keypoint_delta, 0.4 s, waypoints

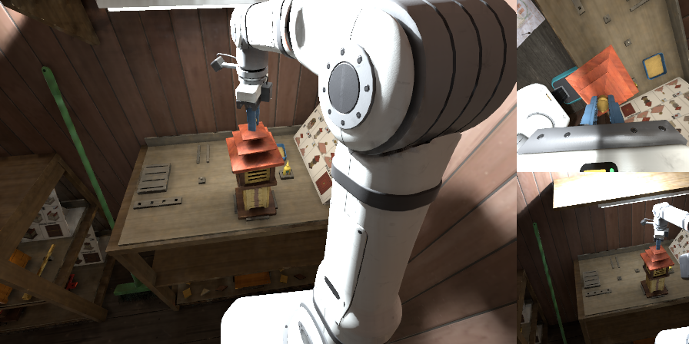R -13 349 513, 0 100 0, 27 0 96, 18. Head -6 46. Camera 722, 0 72 69, 100 0 0

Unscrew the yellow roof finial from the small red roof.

R500498500507500518492500484 E500500
